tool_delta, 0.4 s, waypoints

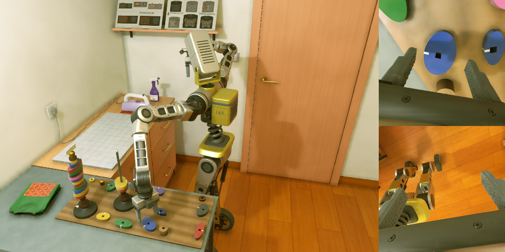R 5 638 1975, 0 100 0, 41 0 91, 110. L -207 988 995, -1 100 0, 79 0 62, 73. Base. Camera 1894, -1 47 88, 100 2 0

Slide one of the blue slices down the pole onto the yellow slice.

R500500500 L491499538499499500500
